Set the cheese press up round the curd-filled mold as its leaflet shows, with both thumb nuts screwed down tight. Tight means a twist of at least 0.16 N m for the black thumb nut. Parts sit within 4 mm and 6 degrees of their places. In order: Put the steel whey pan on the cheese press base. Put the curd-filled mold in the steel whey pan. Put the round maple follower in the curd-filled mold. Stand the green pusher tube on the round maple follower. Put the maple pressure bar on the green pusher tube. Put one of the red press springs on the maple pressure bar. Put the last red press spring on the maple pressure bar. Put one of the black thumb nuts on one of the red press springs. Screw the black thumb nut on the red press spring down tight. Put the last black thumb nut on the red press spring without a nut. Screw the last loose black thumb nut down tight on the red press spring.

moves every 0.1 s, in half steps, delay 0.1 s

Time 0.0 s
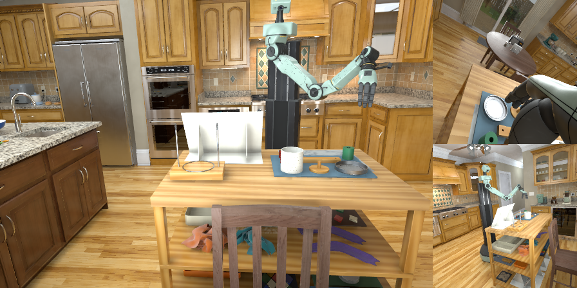C516 R689551601501600500453500412115t519487648i527625649m505626650r484626645e653544683

hold
B497500496
B488500484
B477501469
R499496506 B469501457
B463502451
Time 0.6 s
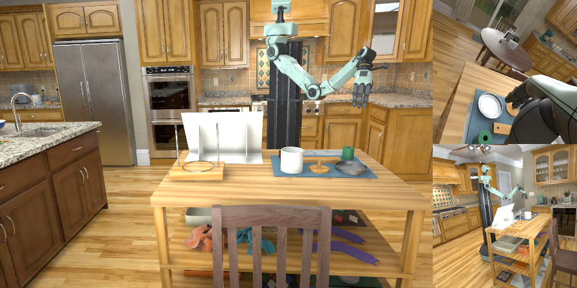C516 R681551601501600500447501415115t519487648i527625649m505626650r484626645e652544686

R500498503 B462502449
B464502452
B471501462
B480501474
B491500488
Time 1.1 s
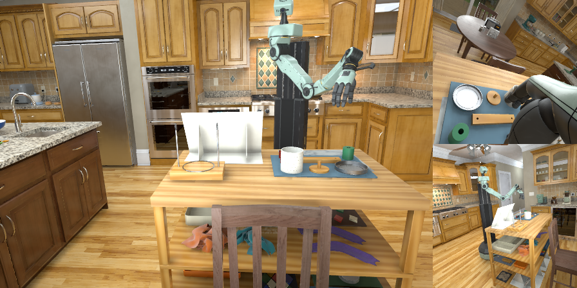C516 R663551607501600500433500425115t519487648i527625649m505626650r484626645e647544695

R500502497 B502500493
B513500487
B522500474
R492502496 B530499463
R490500497 B537499454
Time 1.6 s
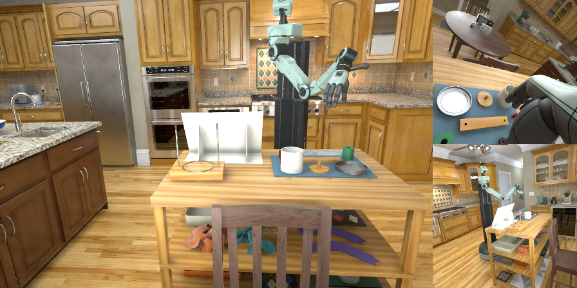C516 R649551601500600500429500430115t519487648i527625649m505626650r484626645e641544692

R492500499 B544498448
B548498442
B551497440
B553497438
R497498502 B553497439
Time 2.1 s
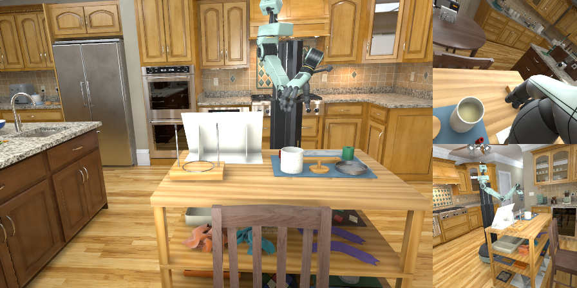C516 R590551583500600500415500447115t519487648i527625649m505626650r484626645e604544675

B551497441
R500498503 B547497445
B541498452
B535498461
R507498502 B527499469
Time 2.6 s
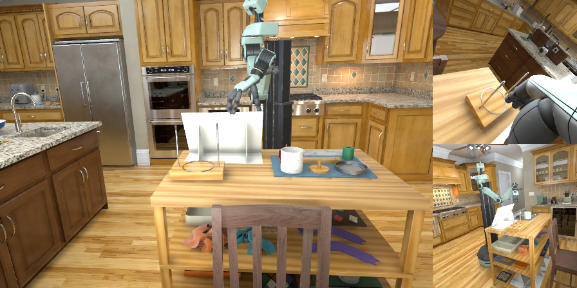C516 R529551578501600500406501465115t519487648i527625649m505626650r484626645e560544664

B519499479
R508498501 B510499489
hold
hold
hold
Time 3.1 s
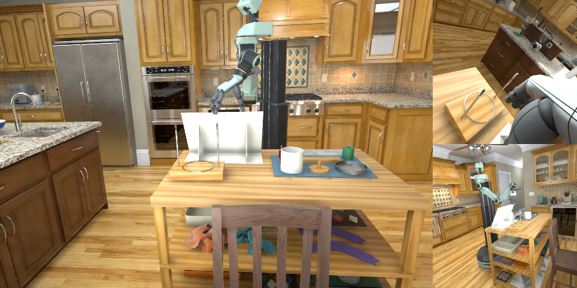C516 R513551579501600500404501470115t519487648i527625649m505626650r484626645e546544663

hold
hold
B500500501
B501500504
B502500511
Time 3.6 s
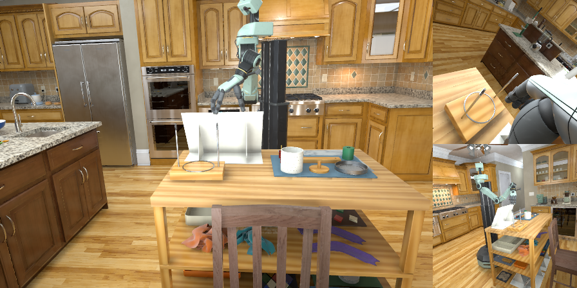C516 R514551578501600500405500470115t519487648i527625649m505626650r484626645e546544663

B504500520
R502500499 B505500528
B507500534
B508500540
B509500547
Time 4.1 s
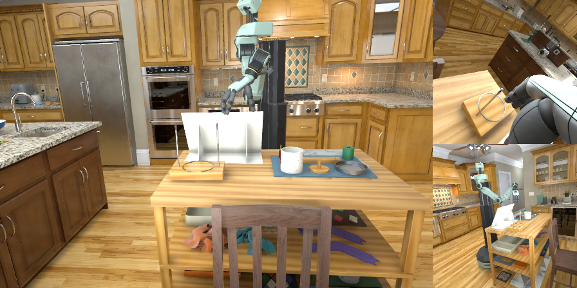C516 R528551573501600500408500461115t519487648i527625649m505626650r484626645e551544660

B510501553
R503500500 B511501557
B512501560
B512501563
B513501565
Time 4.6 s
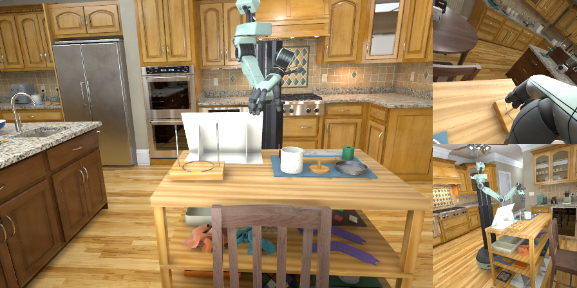C516 R561551565501600500418500443115t519487648i527625649m505626650r484626645e565544656

B513501567
B513501567
B513501567
B513501566
B513501563
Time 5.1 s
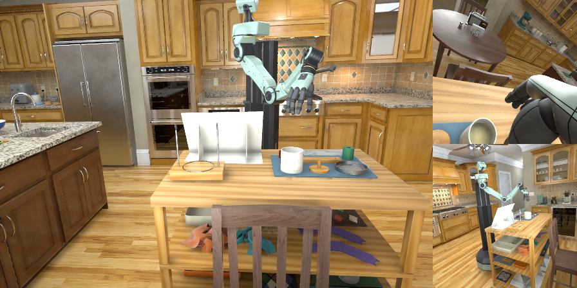C516 R602551566501600500435500424115t519487648i527625649m505626650r484626645e582544654

B512501560
B511501556
B510501551
B509500546
B508500540
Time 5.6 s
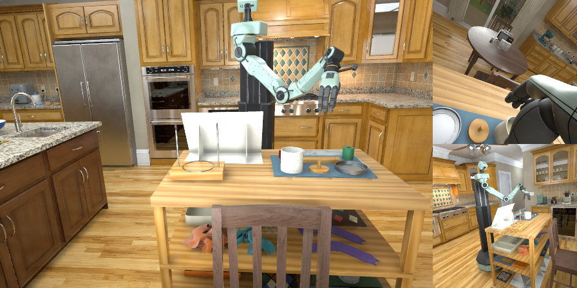C516 R635551575500600500453500412115t519487648i527625649m505626650r484626645e597544657

R497500500 B507500534
B506500527
B504500520
B502500512
R497498500 B501500505
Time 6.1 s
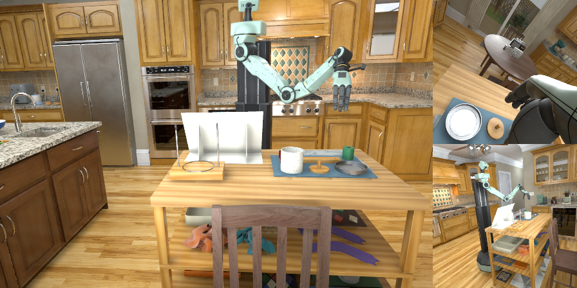C516 R650551581501600500463500407115t519487648i527625649m505626650r484626645e605544659

hold
hold
hold
hold
hold
hold
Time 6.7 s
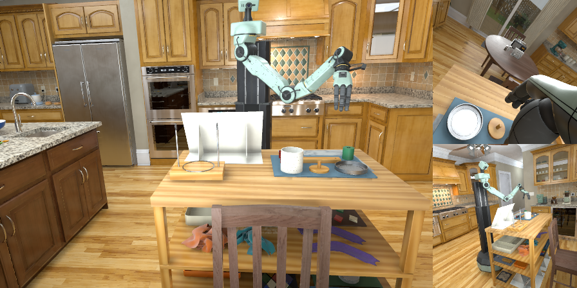C516 R651551581501600500463500407115t519487648i527625649m505626650r484626645e605544659

Rt500496499i500506498m500502499
Rt500486493i500519490m500511494r500506497
Rt499477487i500523485m500518488r500512493
Rt501476483i500524480m500524482r500521485
Rt504483485m500516486r500521483
Rt502491490i500508490m500510490r500513488
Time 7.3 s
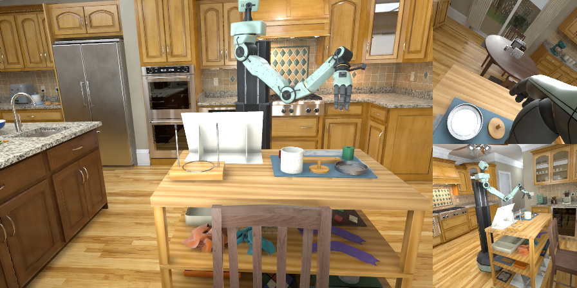C516 R650551581501600500463500407115t519465635i527647636m505644638r484639638e605544659

Rt497497495m500506494r500508492
Rt497499499m500504497r500505495
R499502498500498500500t499502501i500498502m500499502r500499502
R499514493500490500500t501506504i500495505m500495505r500496504
R499530486500480500500m500495505
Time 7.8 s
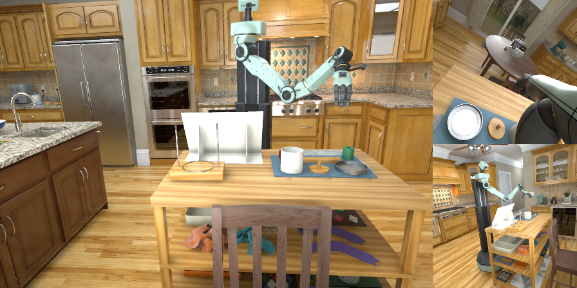C516 R650551581501600500464500407115t519457626i527655626m505655628r484654624e605544659

R501544479500472500500t500504506i500495505m500495505r500495505
R502550473500466500500t500503505i500495504m500496504
R503554472499464498500i500498501m500498501
R505556471499464498500t500508504i500495503m500496501
R502556470499464498500t500501501i500499502m500499501
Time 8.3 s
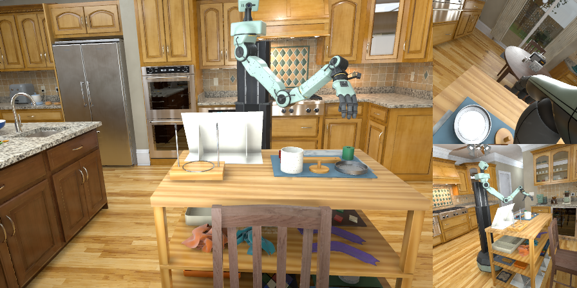C516 R651563576500600501490501400115t520464634i527647633m505648635r484647631e598550659

R503556472499462498500t500503501i500498501m500498501
R503556472499462498500t500507504i500496502m500497502
R503556472500464497500t500498499i500501500m500501500
R503556472500464497500i500502499
R504556469499464498500m500502499
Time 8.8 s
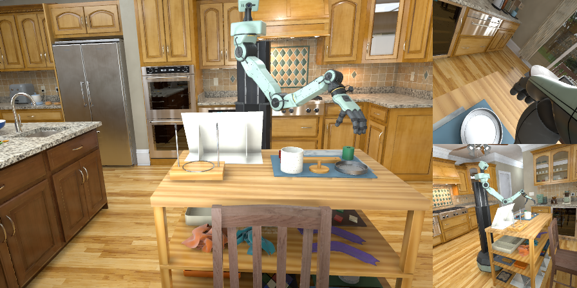C516 R653578568500600501526501403115t520471638i527644636m505645636r484647631e590554658

R504556469499464498500
R502556468498464497500
R502558468498464497500t500499500
R500558472499464498500
R500552474499468498500
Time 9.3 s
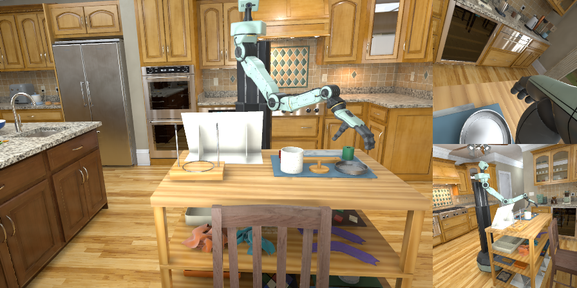C516 R654594560499600501557501418115t520466635i527646634m505647635r484647631e586553652

R501548476500472497500
R501538482500482497500
R500528490499492498500
R499516496
R498504501499498498500
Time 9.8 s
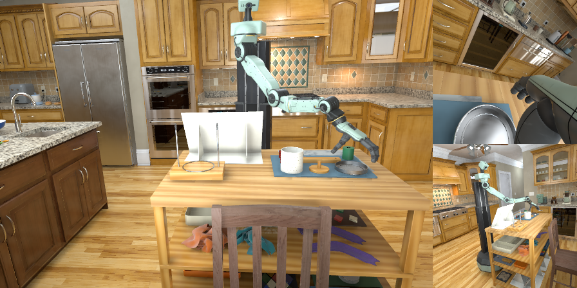C516 R654606555500600501574501432115t520465635i527646634m505647635r484647631e585547645

hold
R500500500
hold
hold
hold
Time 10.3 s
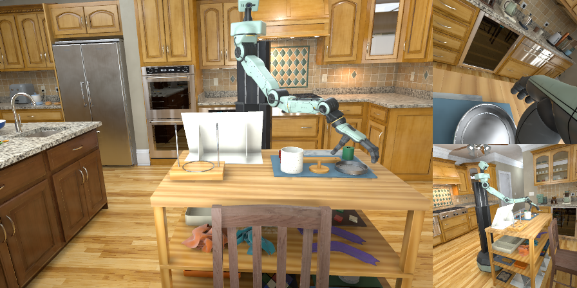C516 R654607555500600501574500433115t520465635i527646634m505647635r484647631e584547645

hold
R504500499500504500500
R509500498500508500500
hold
hold
hold
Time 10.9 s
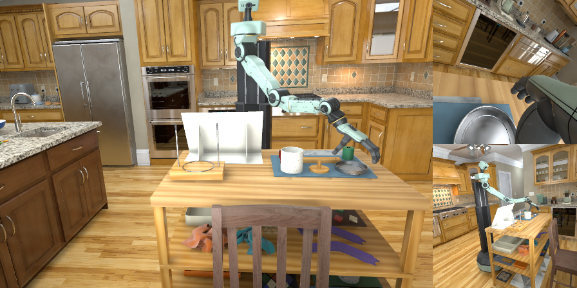C516 R655607555500600501572500430115t520465635i527646634m505647635r484647631e585546646

R497498505500496500500
R495498509500492500500
R495500509500490500500
R495500507500492500500
R497500502
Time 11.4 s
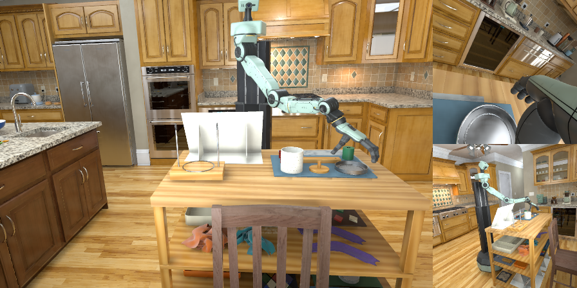C516 R654607556500600501575500434115t520465635i527646634m505647635r484647631e584548646

hold
hold
hold
hold
R500498497500504500500
R499500496500506500500
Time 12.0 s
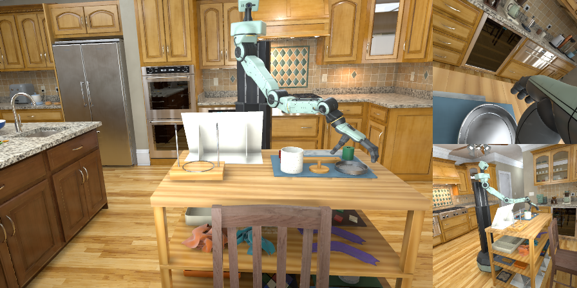C516 R654607556500600501576500435115t520465635i527646634m505647635r484647631e584548646

R499500496500504500500
hold
hold
hold
R498500504500496500500
R499500508500494500500
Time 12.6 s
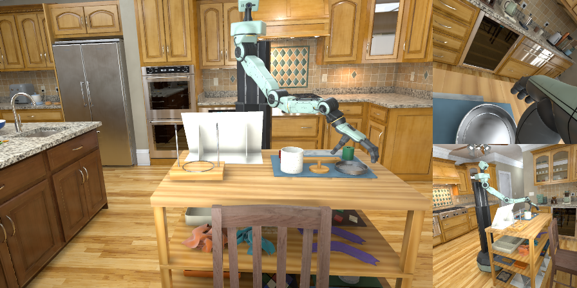C516 R654607556500600501574500433115t520465635i527646634m505647635r484647631e584547646

R499500506500496500500
hold
hold
R498528501
R500552503t500502501i500500501m500499502r500498502
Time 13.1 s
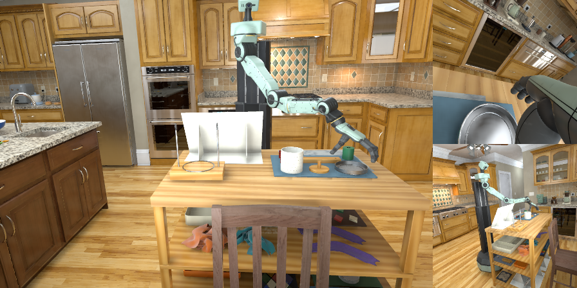C516 R654607557500600501576500435115t520465635i527646634m505647635r484647631e584548646

R500548503t500506503i500496504m500495505r500494505
R500530500t500509505i500493506m500492506r500491507
R500518500t500511506i500490507m500489507r500490507
R498510501i500489507m500489507r500489507
Ri500489507m500490506r500494504
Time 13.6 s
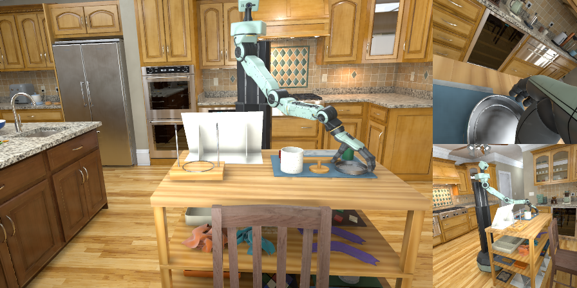C516 R654617557500600501576501435115t519473640i527639640m505639642r484638638e584547646

R500502500t500496499i500496503m500495503r500495503
Rt500498498i500499500m500498500r500496502
Rt500514504i500493502m500496500
Rt501528507i500484503m500491500
Rt501530507i499481504m500489501
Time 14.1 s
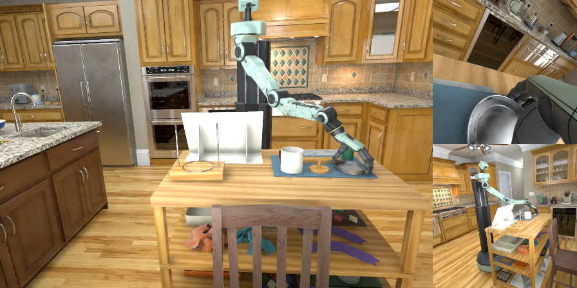C516 R654618557500600501576500435115t520476641i527631645m505631646r484629644e584547646

Rt500529506i499476506m500483503
R503492500t499530505r500496501e500492500
R501476502e501476502
R500460500m501483503e498462501
R498446501t498530505i499475506r500496501e498460501
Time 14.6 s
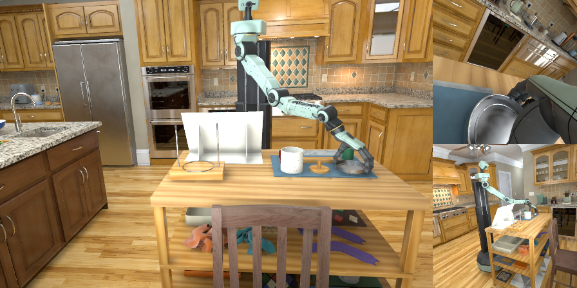C516 R654615557500600501576501435115t521480644i527631645m505631647r484627645e584545646

R498442501e498460501
R500450500t497528505i499476506e500458500
R500456500r501494502e502458499
R500458500t497527504i499477505m501484502e500458500
R500460500t496525504i499479505m501485502e502456499
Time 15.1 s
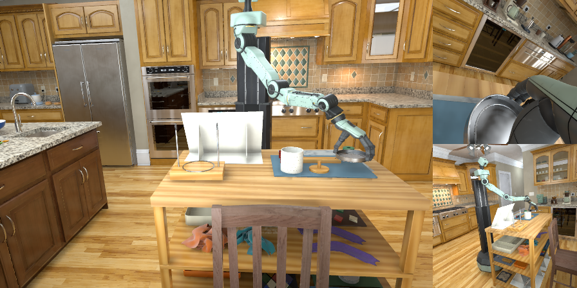C516 R654602557500600501576500435115t521479644i527631646m505631647r483626645e584533646

R500472500t496523504r501496501e502456496
Ri499480505
Rt496521503m501485502
Rt496520503m501486502
R499496498i499481505
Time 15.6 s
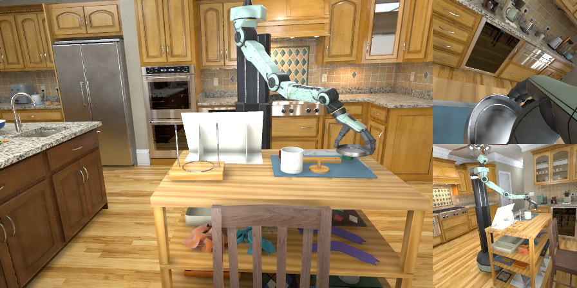C516 R654596557500600501576500435115t521480644i528631646m505631647r484626645e584525646

Rt495519503
R493494501
R470488501
R442482500
R418476499
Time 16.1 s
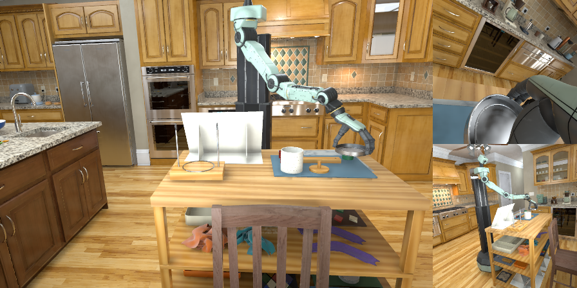C516 R651595557500600501576500435115t520480644i528631646m505631647r484626645e582528647

R401470497501500502500
R397466495
R397466492
R396466491504498502500t496518503i499480505
R397466492
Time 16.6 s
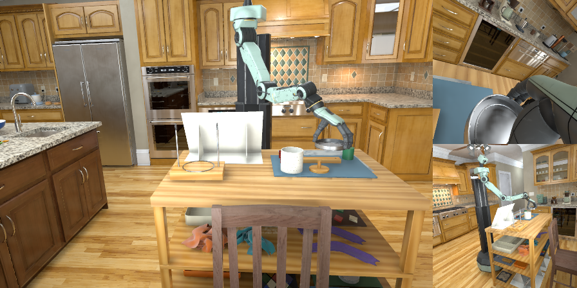C516 R625587556500600500576500435115t520480644i528631646m505631647r484626645e569537651

R399464491502500503500
R398464494
R397466495502500503500
R395470494
R394470492504500502500t495517503
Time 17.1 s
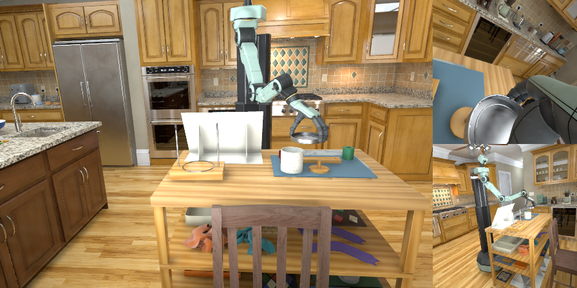C516 R597578554498600502576502436115t520480644i528631646m505631647r484626645e557539650

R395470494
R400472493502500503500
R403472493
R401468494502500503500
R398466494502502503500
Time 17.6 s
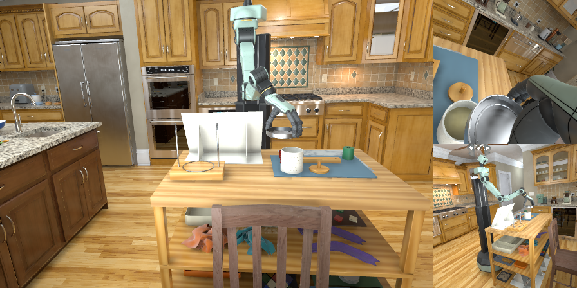C516 R569571551497600503576504436115t519479644i528631646m505631647r484626645e545537647

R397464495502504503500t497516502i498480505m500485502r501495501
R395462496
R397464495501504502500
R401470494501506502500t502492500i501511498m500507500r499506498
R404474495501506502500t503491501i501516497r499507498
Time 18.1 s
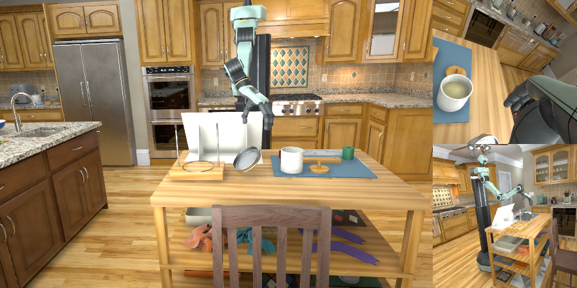C516 R541561550496600504575506434101t516494646i526612651m505617649r485622646e532531642

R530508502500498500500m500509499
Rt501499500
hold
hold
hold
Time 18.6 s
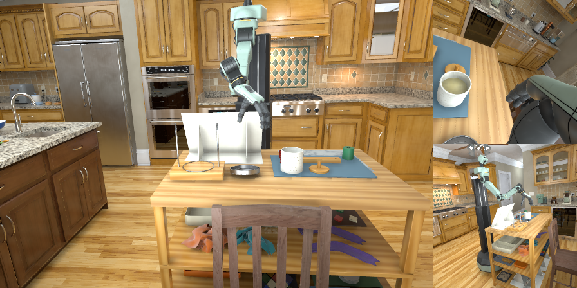C516 R539560550495600505574507433115t519485646i527628648m505628649r484629644e531531642

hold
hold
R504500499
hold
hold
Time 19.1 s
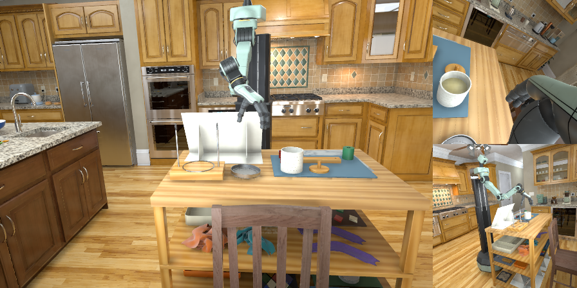C516 R539560550496600505574507433115t519485646i527628648m505628649r484629644e531531642

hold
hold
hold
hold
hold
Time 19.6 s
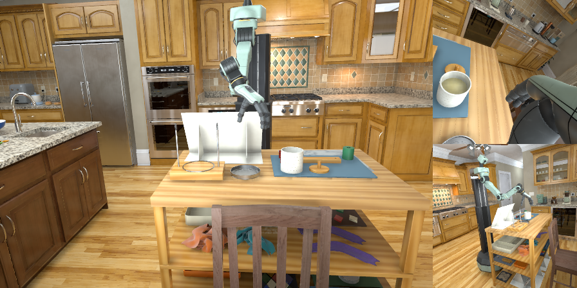C516 R539560549496600505574507433115t519485646i527628648m505628649r484629644e531531642

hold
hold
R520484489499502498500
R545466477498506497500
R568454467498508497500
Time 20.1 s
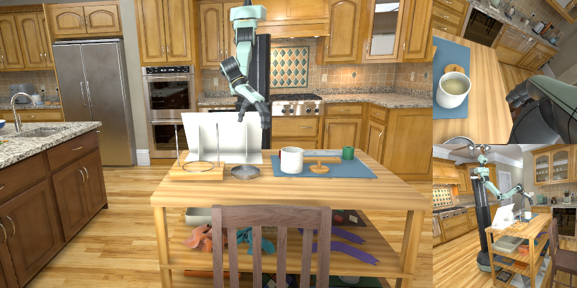C516 R540559549496600505574506433115t519485646i527628648m505628649r484629644e531530641

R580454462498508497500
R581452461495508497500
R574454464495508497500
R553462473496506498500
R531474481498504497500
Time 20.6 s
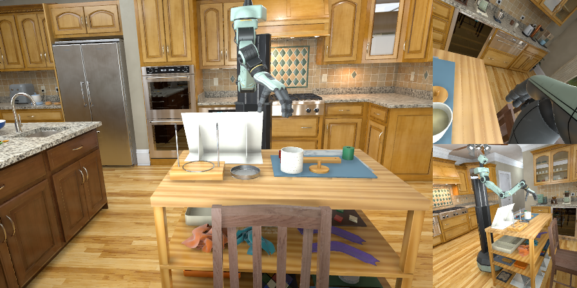C516 R561547539499600502569502427115t519485646i527628648m505628649r484629644e541524634

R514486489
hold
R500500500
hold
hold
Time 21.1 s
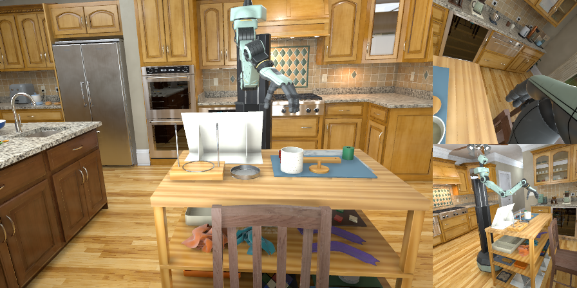C516 R565543536501600501567500426115t519485646i527628648m505628649r484629644e543521632

B496500495
B488500486
B480500476
R498494507 B473501467
B466501458
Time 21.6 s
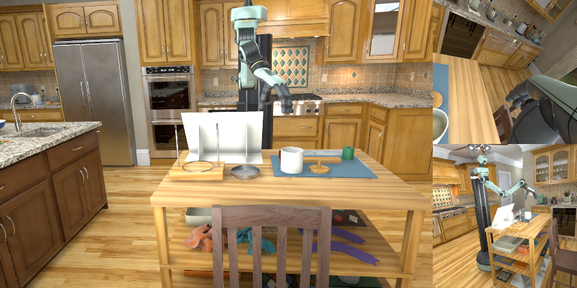C516 R558543541501600501564500423115t519485646i527628648m505628649r484629644e541521637

B459502452
R500500503 B454502446
B451503442
B448503439
B446503437
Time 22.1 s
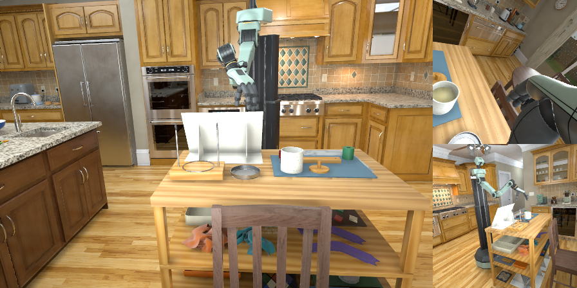C516 R529543566501600501547500412115t519485646i527628648m505628649r484629644e533521662

B446503437
B448503438
B450503441
B453503445
B458502451
